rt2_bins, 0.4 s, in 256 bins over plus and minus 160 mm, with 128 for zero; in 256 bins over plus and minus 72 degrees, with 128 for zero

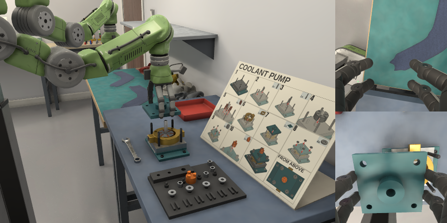R 471 -2 128, 1 1 -100, 20 -98 -1, 97, tips 19 -57 147, 18 56 147, -18 56 147, -18 -57 147. L 296 560 170, 0 0 -100, 92 39 0, 55, tips 19 35 146, 18 -36 146, -18 -35 147, -18 35 146. Base. Camera 369 -899 481, 13 92 -38, 99 -14 -1

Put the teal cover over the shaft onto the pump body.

0 134 93 122 128 128 129 88 128 128 128 128 128 128 128 128 128 128 128 128 128 128 128 128 128 128 144 128 128 128 128 128 128 128 128 128 128 128 128 128 128 128
